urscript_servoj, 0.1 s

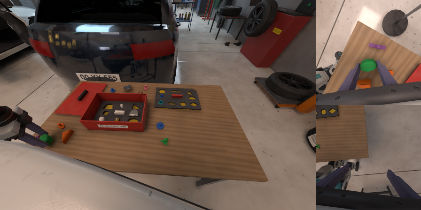R joints -7 114 33 110 -58 104 -148, 336 -380 333, 0 0 -100, 0 -100 0, 128. L joints 102 124 -111 109 80 -82 128, 184 596 36, 0 0 -100, 63 77 0, 55. Torso joints 376. Base. Head 17 49. Camera 144 23 521, 62 19 -76, 30 -96 0
servoj([-0.1227, 1.9821, 0.5791, 1.9223, -1.0198, 1.8083, -2.5763]) # right
rq_move(0) # right
servoj([1.7878, 2.1586, -1.9413, 1.8969, 1.3960, -1.4300, 2.2295]) # left
rq_move(146) # left
set_torso([0.376])
set_base([0.000, 0.000, 0.0000])
set_head([0.2998, 0.8599])

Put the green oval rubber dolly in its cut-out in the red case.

servoj([-0.1225, 1.9837, 0.5800, 1.9202, -1.0183, 1.8095, -2.5771]) # right
servoj([1.7897, 2.1591, -1.8765, 1.9325, 1.4154, -1.4991, 2.1237]) # left
rq_move(166) # left
set_torso([0.375])
set_head([0.2977, 0.8598])
